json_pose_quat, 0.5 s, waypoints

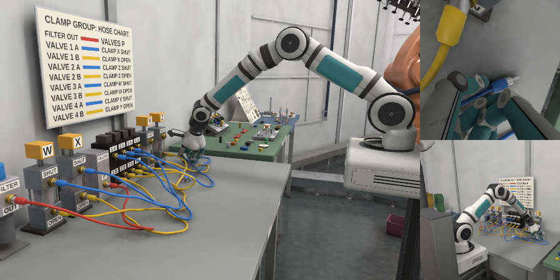R 784 -85 18, 38 -27 -88, -45 -89 8, 25, tips 0 -16 147, -20 6 93, 17 23 147, -9 13 147, 12 4 124. Base. Camera 160 1069 393, 40 -89 -22, -91 -41 1
{"arm": {"position": [0.784, -0.085, 0.018], "rotation": [0.094, 0.946, -0.213, 0.224], "gripper": 0.025, "thumb": [0.000, -0.016, 0.147], "index": [-0.020, 0.006, 0.093], "middle": [0.017, 0.023, 0.147], "ring": [-0.009, 0.013, 0.147], "little": [0.012, 0.004, 0.124]}, "base": [0.000, 0.000, 0.000]}

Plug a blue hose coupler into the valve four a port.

{"arm": {"position": [0.784, -0.084, 0.014], "rotation": [0.091, 0.946, -0.214, 0.227], "gripper": 0.015, "thumb": [0.000, -0.008, 0.147], "ring": [-0.007, 0.005, 0.146], "little": [0.013, 0.005, 0.122]}}
